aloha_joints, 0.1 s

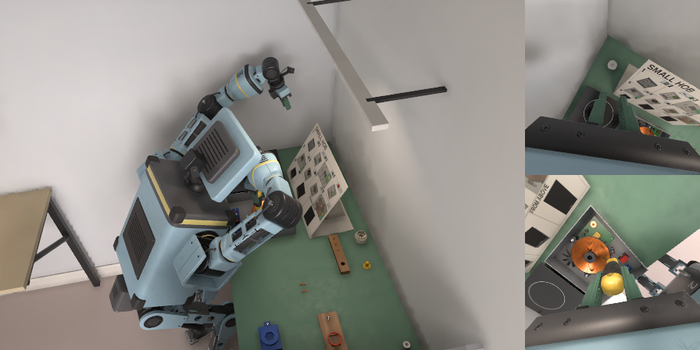R joints 167 22 -100 116 129 -80 134, 358 -42 216, 1 0 -100, -74 -68 -1, 31. L joints 152 25 -84 49 91 -105 25, 662 270 353, 29 -1 -96, 0 -100 1, 22. Torso joints 307. Base. Camera -68 -1159 1454, 28 67 -68, 89 -44 -8
[2.650, 0.442, -1.460, 0.857, 1.590, -1.828, 0.432, 0.20, 2.914, 0.376, -1.748, 2.019, 2.251, -1.400, 2.345, 0.28, 0.307, 0.000, 0.000, 0.000]

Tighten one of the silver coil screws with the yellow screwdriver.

[2.647, 0.441, -1.461, 0.854, 1.590, -1.826, 0.431, 0.20, 2.913, 0.371, -1.762, 2.030, 2.246, -1.391, 2.689, 0.20, 0.307, 0.000, 0.000, 0.000]
